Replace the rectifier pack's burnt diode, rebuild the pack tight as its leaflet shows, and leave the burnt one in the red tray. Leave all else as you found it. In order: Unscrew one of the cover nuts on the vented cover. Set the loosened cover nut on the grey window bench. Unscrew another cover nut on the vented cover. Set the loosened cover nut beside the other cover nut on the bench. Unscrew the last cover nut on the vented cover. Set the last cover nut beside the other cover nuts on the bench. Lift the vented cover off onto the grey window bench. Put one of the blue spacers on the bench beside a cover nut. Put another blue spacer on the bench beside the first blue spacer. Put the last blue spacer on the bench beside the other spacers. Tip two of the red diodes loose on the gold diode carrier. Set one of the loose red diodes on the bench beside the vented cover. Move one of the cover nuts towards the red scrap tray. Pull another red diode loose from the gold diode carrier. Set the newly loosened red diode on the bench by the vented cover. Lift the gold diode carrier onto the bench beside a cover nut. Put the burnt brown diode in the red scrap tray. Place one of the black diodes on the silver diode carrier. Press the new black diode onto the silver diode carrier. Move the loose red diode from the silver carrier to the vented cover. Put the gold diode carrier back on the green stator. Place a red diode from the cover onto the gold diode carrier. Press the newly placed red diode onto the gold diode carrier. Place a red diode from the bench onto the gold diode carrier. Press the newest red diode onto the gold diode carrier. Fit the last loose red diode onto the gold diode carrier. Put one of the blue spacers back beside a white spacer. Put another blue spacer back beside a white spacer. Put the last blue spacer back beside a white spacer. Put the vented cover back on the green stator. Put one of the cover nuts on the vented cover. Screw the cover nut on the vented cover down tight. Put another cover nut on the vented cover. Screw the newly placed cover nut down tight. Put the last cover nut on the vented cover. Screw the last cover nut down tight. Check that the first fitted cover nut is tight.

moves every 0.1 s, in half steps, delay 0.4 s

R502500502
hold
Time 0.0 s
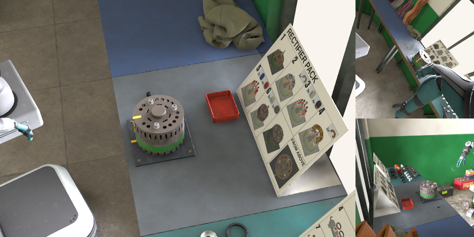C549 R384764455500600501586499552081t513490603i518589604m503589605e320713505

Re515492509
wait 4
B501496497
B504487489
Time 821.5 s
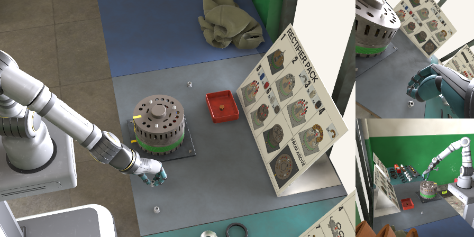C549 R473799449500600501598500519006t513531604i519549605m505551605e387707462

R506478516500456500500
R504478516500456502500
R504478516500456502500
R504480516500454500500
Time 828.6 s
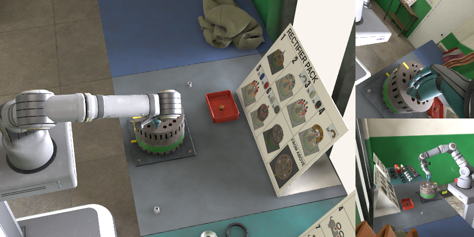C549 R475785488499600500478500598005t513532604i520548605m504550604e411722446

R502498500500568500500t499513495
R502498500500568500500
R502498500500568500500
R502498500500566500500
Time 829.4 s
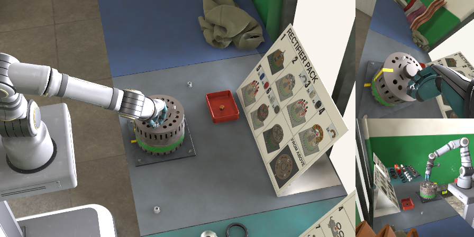C549 R476785488499600501565499576005t512531604i520548604m504550604e389707464

R502500502500566500500
R502500502500568500500e482496522
R500500502500568502500
R502500502502568502500
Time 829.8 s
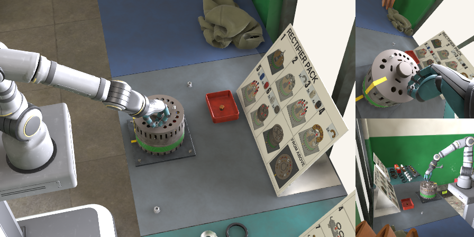C549 R476785488500600501589500546004t511531603i520548604m504549604e383705468

R502500502502568500500
R504500502500568500500
R504500502500570500500
R504502500500570500500
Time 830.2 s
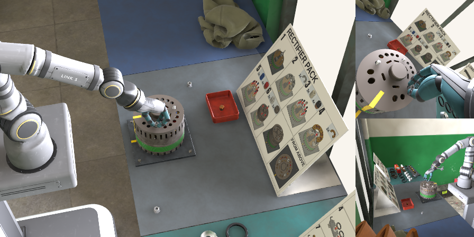C549 R476785488500600501600500500004t511532603i520548604m504549604e380705472

R504502500500570500500t503513495i498496499m501492497e535500525
R504502500500568500500
R504500500500568500500
R504502500500570500500
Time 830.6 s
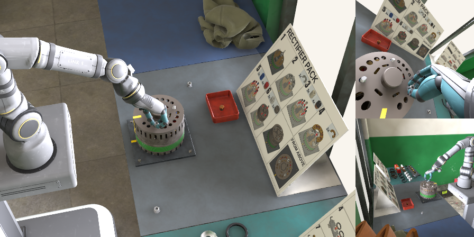C549 R476785488500600501593500463004t510532603i520547604m504549604e382704474

R502502500500570502500t504514495m500493497e532510581
R502502500500568502500
R502500502500568500500
R502500500500568500500
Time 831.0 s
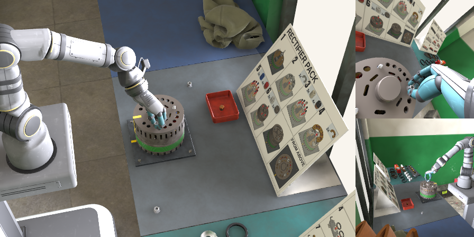C549 R476785487501600501568499427005t511531603i520548605m505549604e388705480

R502500500500570500500e539530568
R504502498500570500500
R504502498502568500500e545540564
R504500498502568500500
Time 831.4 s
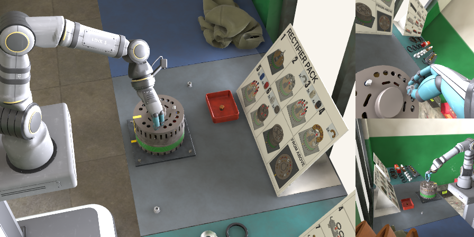C549 R475785487501600500526499403005t512532603i520548605m504549604e395708499

R502500498502568500500
R502500498502568500500
R502500498502566500500e552538513
R502500498502556502500
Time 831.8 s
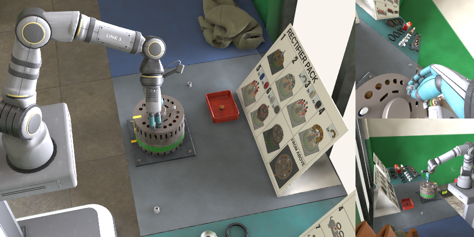C549 R475786487501600499482499402005t512531604i520548605m504549604e403715510

R502500498502544500500
R502500498500526500500t504514495i498494498
hold
hold
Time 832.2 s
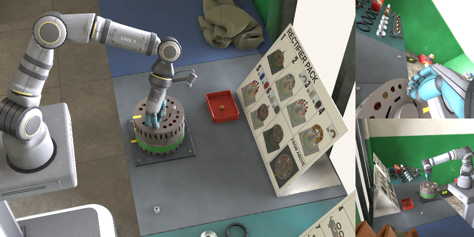C549 R475786487501600499448499415005t512531604i520548605m504549604e410721513

hold
Rt502508498i499497499m500497499
R502500500t499500500i501500500m500500501
Rt500499500i500501500m500501500
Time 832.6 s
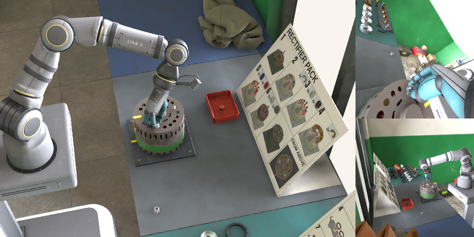C549 R475786487500600498435499424005t512531604i519548605m504549604e414724514

Rt500499500i500502500m500502500
Rt501498500i499503500m500503500
Rt501498500i500503500m500504501
Rt501495500i500506500m501508501
Rt501495500m501509501
Rm501505501
Rm501500500
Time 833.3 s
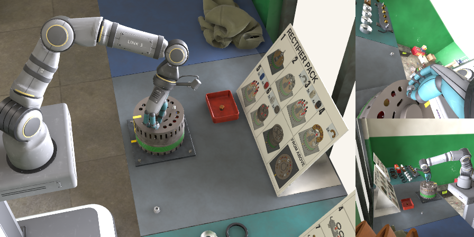C549 R475786487500600498435499424010t512528604i519551605m504550603e414724514

Rm500498500
Rm500498500
hold
hold
R500494498502494500500
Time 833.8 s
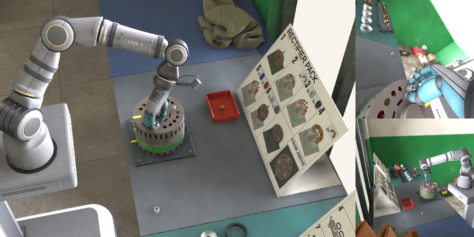C549 R475786487500600498435499424021t513523604i520556605m505558605e414724514

R500488500502486500500
R498482500500474500500
R498482500500460500500e469472491
R500488500500434500500
R500494498500408500500e430446463
R498498500500390500500
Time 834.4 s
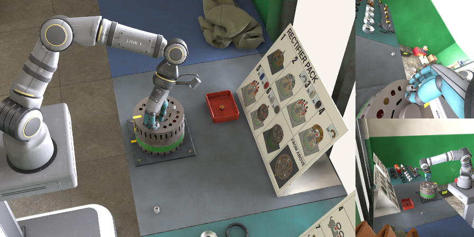C549 R475785488501600499438500421021t513523604i520556605m505556605e413723514

R498500500500384500500e421438412
R500500500500384500500
R500502498500384500500
R500502498500384500500e460474325
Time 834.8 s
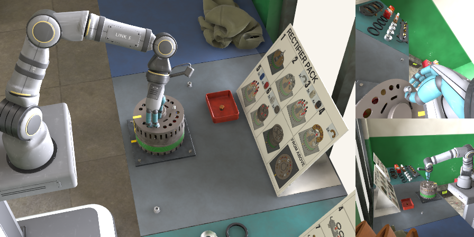C549 R475782487501600500472500404021t513523604i520556605m505556605e405716511

R500504498500384500500
R502500498502384498500e469520330
R500498500502384498500
R500496498502386498500
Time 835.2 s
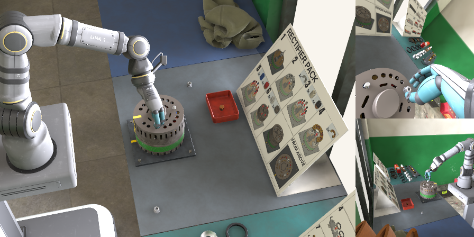C549 R476782487501600500545500411021t513523604i520556605m505556605e391706491

R502498498500386500500
R504500496500386500500
R504500498500384500500
R502502498502384500500
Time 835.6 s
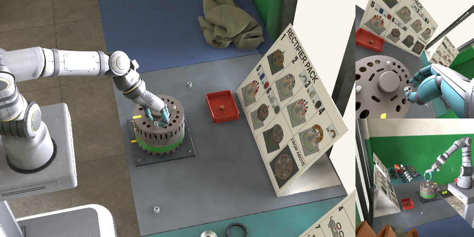C549 R476783488500600501594500465021t513523604i520556605m505556605e386708459

R502502498500382500500
R502502498500382500500
R502500500500382500500e595606482
R502500500500384500500
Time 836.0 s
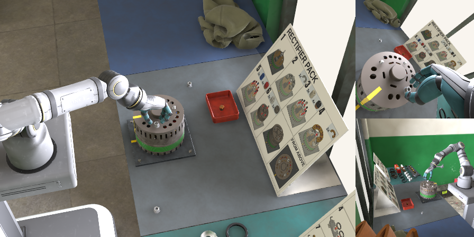C549 R476782488500600501593500537021t513523604i520556605m505556605e387725432

R502500500500384500500
R502500500500384500500
R502500500500382500500e601524560
R502500502498382500500e591502569
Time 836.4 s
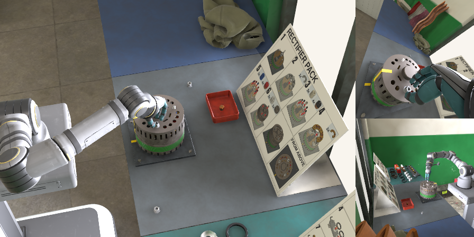C549 R476782488499600501543499590021t513523604i520556605m505556605e402749421

R502498502498384500500e574464577
R502496502498384498500e557432585
R502496500498388498500e541422586
R502498500498410498500e524426576
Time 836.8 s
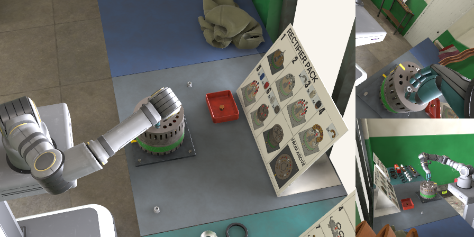C549 R475783488499600501470498595021t513523604i520556605m505556605e420757428

R502500500498436498500e508436558
R500506498498462498500e502458538
R500508498500476500500
R500510500500488500500e499488512
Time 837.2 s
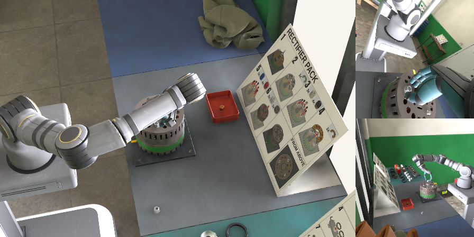C549 R475783488498600500413499550021t513523604i520556605m505556605e431749443

R502508500
hold
hold
hold
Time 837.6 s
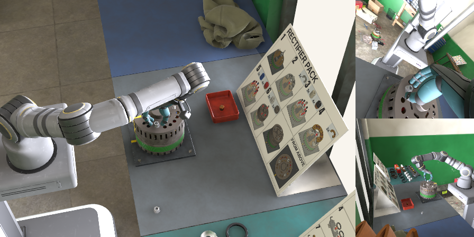C549 R475785488499600499402499520021t513523604i520556605m505556605e433741451

R498498500e496490502
Rt500502500i500498500m500498500
Rt500504500i500496500m500496500
Rm500496500
Rt500504500i500496500m500495500
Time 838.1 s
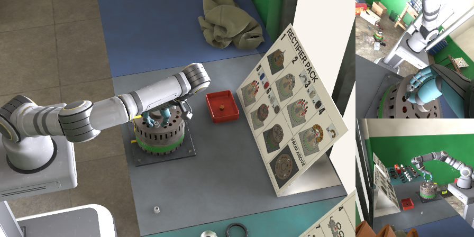C549 R475786488499600499402499518021t513523604i520556605m505556605e433740452

Rt500503500i500496500m500495500
Rt500503500i500496500
Rt500503499i500498499m500499499
Rt501510497i499496498m500497498
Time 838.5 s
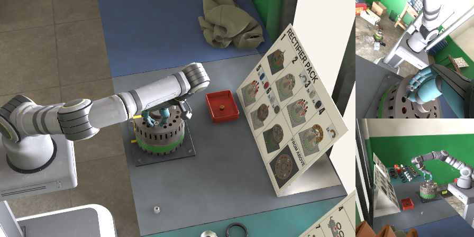C549 R475785488499600499402499518015t513526604i520553605m505553605e432739452

Rt502517493i499492497m500493496
Rt502517493
Rt502517493i499491497m499491496
Rm499491496
hold
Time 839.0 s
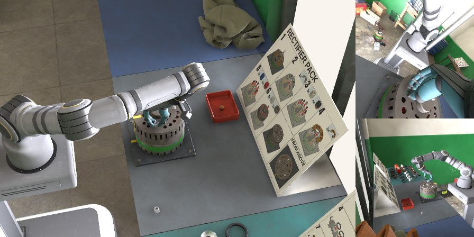C549 R475786488499600499402499518007t513530604i520551605m505549605e432739452

hold
hold
hold
hold
R498500502
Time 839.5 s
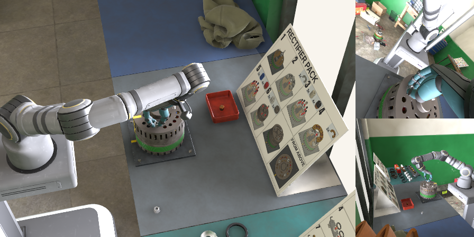C549 R475785488499600499402499518006t513531603i520549605m505549605e432739452

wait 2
R500498502500512500500
R500498502500526500500
R498498500500544498500
R498498500498556498500
R498498500500566500500
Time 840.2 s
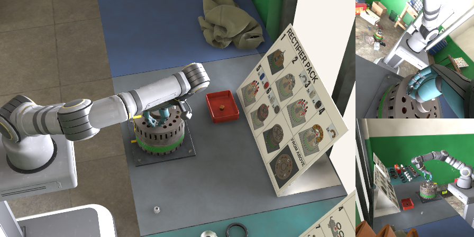C549 R475786488499600499402499518006t513531604i520549604m505549604e432739452

R498498500500568502500
R498498500500568500500
R498498502500568500500
R498498502500568500500
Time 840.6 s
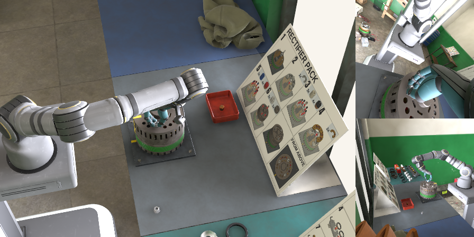C549 R475786488499600499409500541005t514531603i520549604m505547604e429737449

R498498502500568500500t500517493m500495497
R498498502500568500500
R498498502500568500500
R498498502500568500500
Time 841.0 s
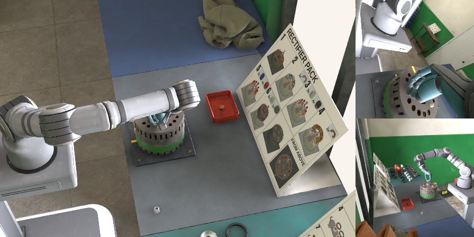C549 R475786488499600500439500579004t514531604i520549604m504547604e420732442

R498498502500568500500
R498498502502568500500
R498498504502568500500
R500500504500568500500
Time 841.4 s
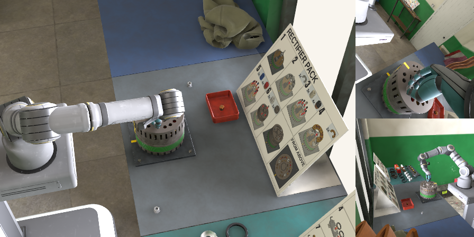C549 R476786488499600500473500596004t513531603i520548604m504547604e412727441

R500500504500568502500
R500498504500568502500t503517493
R500498504500568500500
R500498504500566500500
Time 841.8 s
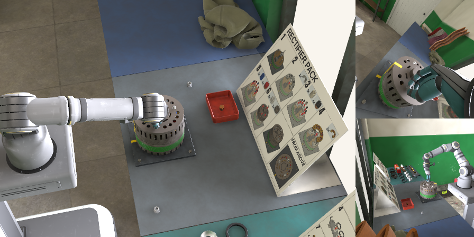C549 R476786488499600501521499598004t511531603i520548604m504548604e398717444

R500498502500566500500
R500498504500568500500
R500500504500568500500
R500500504500568500500
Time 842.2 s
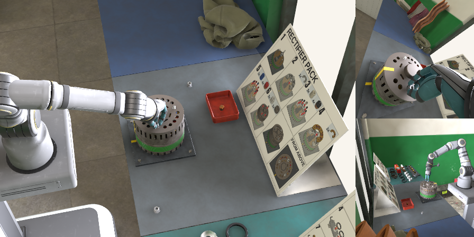C549 R476786488499600501556499583004t511531603i520548604m504548604e391712451

R502500502500568502500t505517493i498493497e476490543
R502500502500568502500
R502498504500566500500
R500498504498568500500
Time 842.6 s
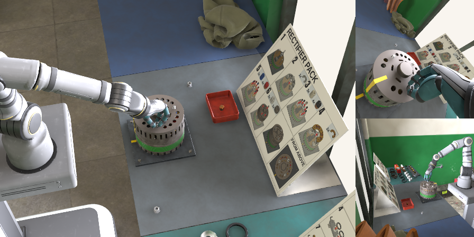C549 R476786488500600502586499551004t511531603i520548604m504548604e383706464

R500498504498568500500
R502498504500568500500
R504498502500568498500t502515494i497491497m501492497
R504498502500568498500
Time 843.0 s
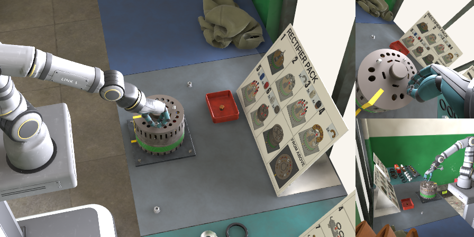C549 R476786487500600502599500510004t513531603i520549604m504548604e380705472

R504498502498568500500e535500525
R504498502498568500500
R504498504500568500500t500517493i498491497m500493497
R504500502500568500500
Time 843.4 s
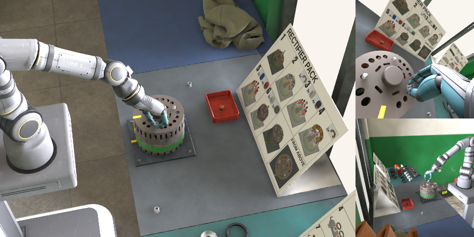C549 R476786487500600502595500467004t513532603i520549605m504548604e382705474

R504498502500568500500e532508577
R504498502500568500500
R502498502498568498500
R504498500500568498500
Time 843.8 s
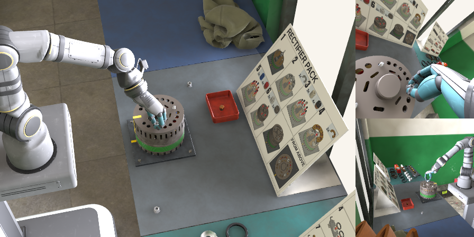C549 R475786487501600501572500430004t514532603i520550605m505547604e388705480

R504498500500568500500
R504498500500568500500
R504498498500568500500
R502498498500568500500
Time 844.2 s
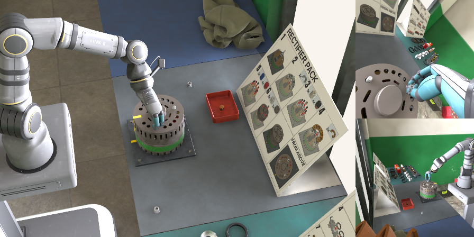C549 R475786487501600500536500407004t514532603i520550605m505547604e394707494

R502498498500568500500t499516494
R502498498500568500500
R502498498500566500500
R502498498500554500500t499515494i499492497m500494497
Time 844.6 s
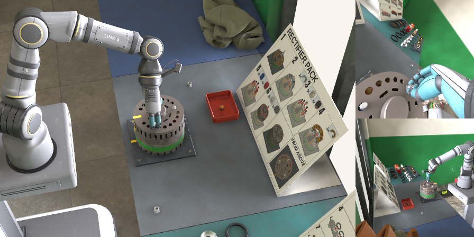C549 R475786487501600500493500400004t514532603i520550605m505548605e401713507

R502500498500542500500t499513494
R500500498500524500500t499512495i499493497m500495497
Ri498494498
R500498498t500515494i498493498m500494497
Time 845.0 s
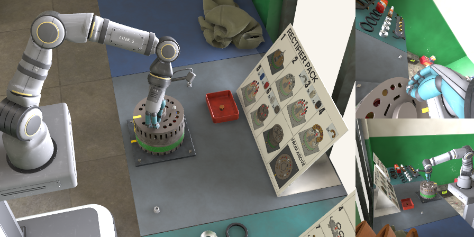C549 R475786488501600499451500413004t514532604i520550605m505548605e410720513

Rt501516494m500493497
Rt501517493i498491497m500492497
Rt501513495i498493498m500494497
Rt500504499i499498499m500498499
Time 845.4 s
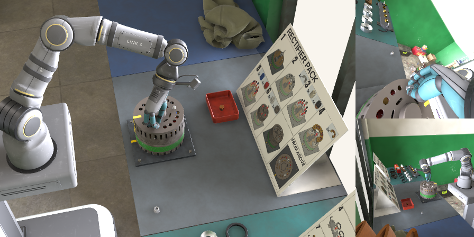C549 R475786488500600499435499424004t513532604i521549605m505548604e414724514

Rt500499500i500501500m500501500
Rt500499500i500502500m500502500
Rt500498500i500502500m500503500
Rt500498500i500503500m500503500
Rt500495500i500505500m500506500
Rt500495500i499505500
Rt500495500i499503500
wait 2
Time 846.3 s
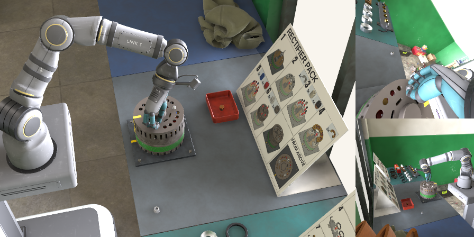C549 R475786488500600499436500424010t513529604i521552605m505551605e414724514

hold
hold
hold
hold
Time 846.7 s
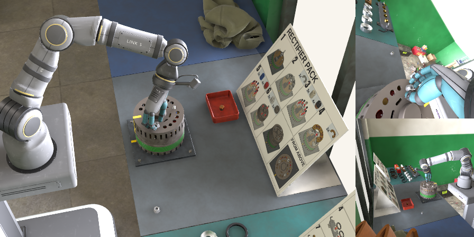C549 R475786488500600499436500423020t513523604i520556605m505556605e414724514

hold
R502500498
hold
hold
R500500498
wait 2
R502494498500494500500
R502488498500488500500e489488493
R500484500500476500500
R500484500500462500500
R500488498500432500500e446460481
R500494498500406500500
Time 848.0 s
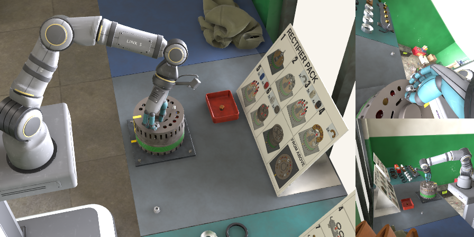C549 R475785487500600499437500422020t513523604i520556605m505556605e414723514

R498498498500390500500e418438440
R498498500500386500500
R500500500500384500500
R500500500500384500500
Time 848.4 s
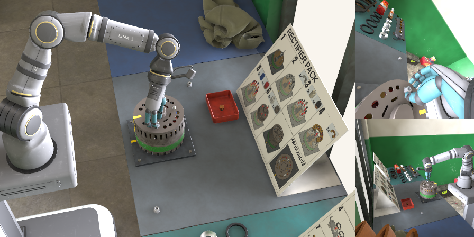C549 R475783487501600500464500407020t513523604i520556605m505556605e408719512

R500502498500384500500e460474319
R500502498502384500500
R502500498502384498500e469520328
R502498500502384498500
